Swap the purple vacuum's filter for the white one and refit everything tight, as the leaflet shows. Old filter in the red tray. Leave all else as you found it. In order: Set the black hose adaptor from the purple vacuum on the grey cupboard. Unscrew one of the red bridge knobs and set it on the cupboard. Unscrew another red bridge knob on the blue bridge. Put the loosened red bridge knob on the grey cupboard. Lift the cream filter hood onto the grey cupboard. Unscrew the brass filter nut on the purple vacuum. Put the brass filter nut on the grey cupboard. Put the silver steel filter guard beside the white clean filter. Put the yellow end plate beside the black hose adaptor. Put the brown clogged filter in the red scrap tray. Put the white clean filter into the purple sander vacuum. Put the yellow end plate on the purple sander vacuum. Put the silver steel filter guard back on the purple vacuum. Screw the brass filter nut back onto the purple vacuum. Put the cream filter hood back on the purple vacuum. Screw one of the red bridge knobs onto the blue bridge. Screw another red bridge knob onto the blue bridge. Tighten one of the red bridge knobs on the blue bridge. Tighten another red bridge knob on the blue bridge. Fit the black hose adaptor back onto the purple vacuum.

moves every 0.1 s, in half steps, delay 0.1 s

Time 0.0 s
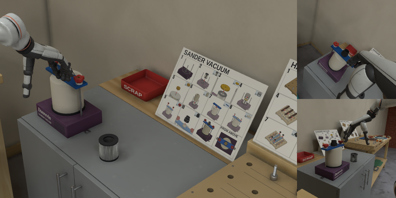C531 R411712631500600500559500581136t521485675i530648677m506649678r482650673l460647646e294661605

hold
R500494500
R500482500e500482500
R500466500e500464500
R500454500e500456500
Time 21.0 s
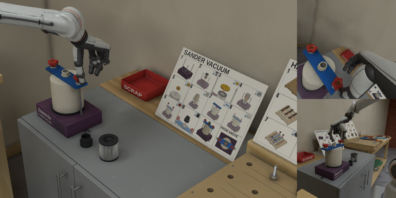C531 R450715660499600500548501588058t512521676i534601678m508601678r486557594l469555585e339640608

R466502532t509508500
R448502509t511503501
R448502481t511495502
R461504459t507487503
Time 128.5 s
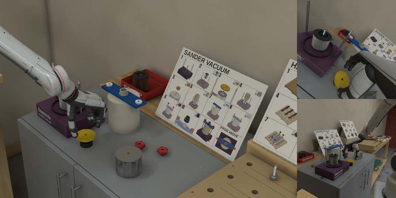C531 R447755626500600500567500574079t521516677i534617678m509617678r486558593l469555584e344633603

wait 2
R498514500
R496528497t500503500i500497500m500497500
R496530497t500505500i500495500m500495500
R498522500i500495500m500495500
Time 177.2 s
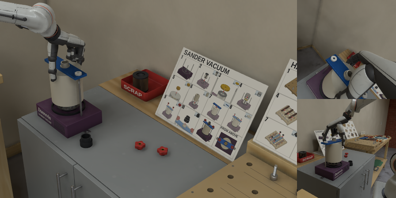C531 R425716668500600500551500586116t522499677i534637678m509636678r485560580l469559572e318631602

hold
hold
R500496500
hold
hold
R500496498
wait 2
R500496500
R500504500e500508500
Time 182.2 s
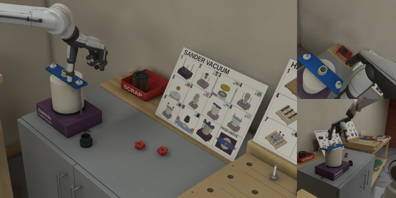C531 R448714655499600501565500576125t521494677i534639679m509641678r486557593l470556585e328640605

R588538447499520496500t500509499i500492499m500488500
R586540447498520498500t500510499i500490499m500488500
R586542447498518498500t500511500i500489500m500488500
R585544449501518496500t500512500i500488500m500488500
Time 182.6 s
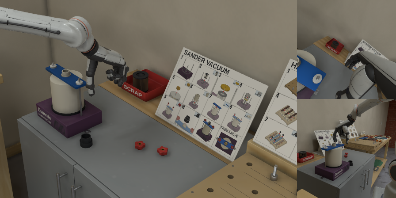C531 R467722644498600500576501565097t521508676i534627678m509625678r486557594l470556585e343642607

R586546447501520496500t500512500i500487500m500488500
R583548448498520498500t500510500i500488500m500488500
R583552448498520498500t500510500i500488500m500488500
R581552450499518496500t500509500i500488500m500489500
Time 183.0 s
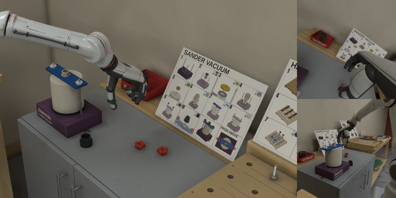C531 R486732633498600500584502554067t521522677i534611678m509610678r486557594l470556585e359647606

R579552450499518496500t500508500i500495500m500495500
R579554452499520496500t500502500i500496500m500497500
R579558454499520496500t500502500
R576560456499518496500m500498500r500500499
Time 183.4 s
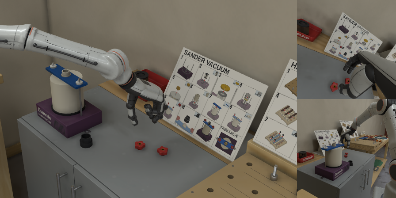C531 R504744622498600500591501542051t521530677i534602678m509602678r486557594l470556585e374655604

R570562457499518496500t501509498i500495499m500495498r500500497l501500497
R555560465499514496500t500502500i500499500m500499500r499500500l501500500
R537552477499510496500i500501500m500502500r500500501
R519536490499506496500m500503501l500500501
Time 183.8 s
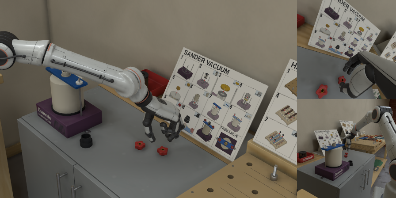C531 R518757614498600500595501531044t522534676i534599678m509599677r486557593l470556584e388666602

R504522497
R498510502t500499500
hold
hold
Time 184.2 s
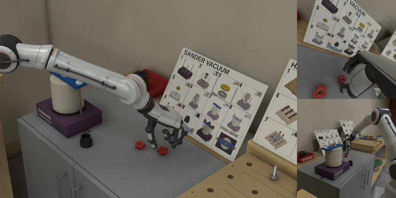C531 R520761613500600500595500530048t521532676i534601678m509601678r486557594l470556584e390669602

hold
R498498500
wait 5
R496496501
hold
hold
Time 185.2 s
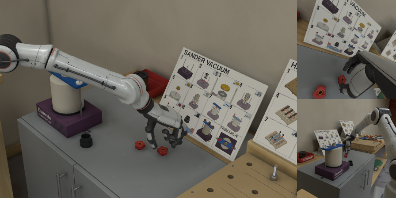C531 R519761613500600500595500530048t521532676i534601678m509601678r486557594l470556584e390669602

hold
R497508496
R495516493
R495524493
R496522497t500503500i500498500m500497500
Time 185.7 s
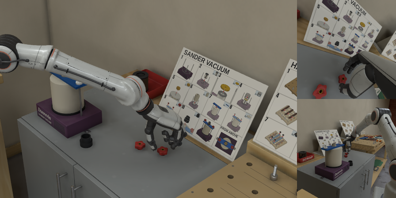C531 R519763613500600500595500530048t521532676i534601678m509601678r486557594l470556584e390669602

R498518500t500505500i500496500m500495500
R498512500i500496500m500495500
Rt500504500i500496500m500495500
Rt500503500i500496500m500495500
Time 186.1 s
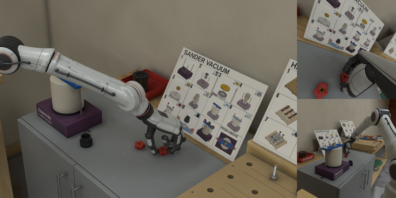C531 R519768612500600500595500530040t521536676i534598678m509597678r486557594l470556584e391670602

Rt500503500i500496500m500495500
Rt500499500i500496500m501500500
Ri500496500m500501500
Rt500501500i500501500m500499500
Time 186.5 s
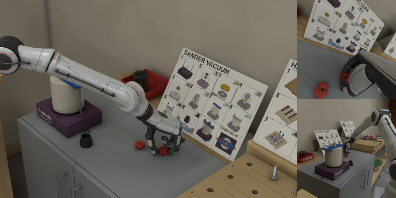C531 R519768612500600500595500530035t522537677i534593678m509593678r486557594l470556584e391670602

Rt500507499i500499500m500496499r500500499l500500499
Rt501509498i500498499m500495498r500500496l501500496
Rt500506499m500496499
Rt500507499i499497499r500500496l501501496
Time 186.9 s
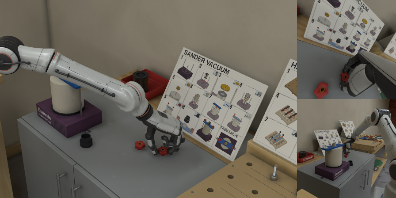C531 R519768612500600500595500530034t522538677i534593678m509593678r486557592l470556583e391670602

Rt500508498m500495498r500500496l501501496
Rt501509498i499497499r500500496
Rr500501496l500501497
R498496500i500496499r500501496l500501497
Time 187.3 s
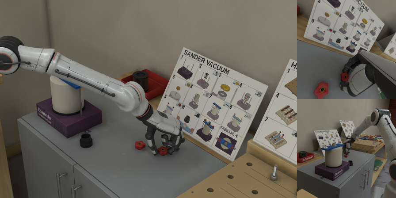C531 R519768612500600500595500530033t522538676i533592678m509593678r486557586l470557578e391670602

R498482500t500509498r500501496l500501497
R494462503500498500500t500510498r499501497l500501497
R481438510500494500500m499494498r499501497
R463426517500488500500t501511498i499496499r499502498l500501498
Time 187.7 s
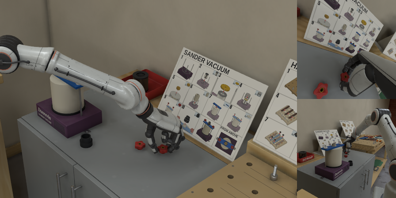C531 R519764612500600500595500530033t522538676i534592678m509593678r486558582l470558574e390669602

R448418525500484500500
R435420532502482500500t501512497i499495499r500502499
R429422537502480502500r500502499
R424428538500478502500
